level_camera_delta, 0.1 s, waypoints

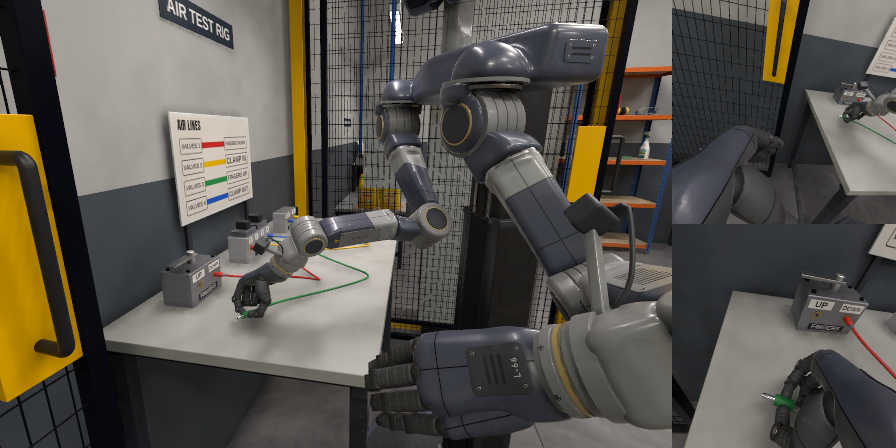R -200 406 711, -20 93 -32, -80 3 59, 0, tips 18 35 106, 19 56 108, 7 44 67, -10 40 60, -21 40 55. L 100 239 313, -2 69 72, 100 0 2, 96, tips 15 12 123, 21 -106 124, 4 -106 125, -13 -107 122, -28 -104 102. Base. Camera 430, 0 26 97, 100 0 0

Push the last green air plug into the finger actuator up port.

R493492509498512498501t501509495i501491495m500500499r500500500l500499499 L500500500500499500500 B500500500
